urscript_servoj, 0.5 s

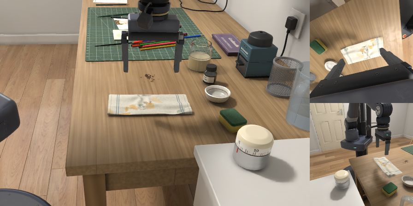R joints -51 40 73 0 66 100, 381 397 895, 0 0 -100, -76 -65 0, 110. Torso joints 429. Camera 780 -169 1229, -47 70 -53, 81 58 5
servoj([-0.8895, 0.7044, 1.2803, 0.0022, 1.1526, 1.7509])
rq_move(0)
set_torso([0.429])

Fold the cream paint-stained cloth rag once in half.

halt
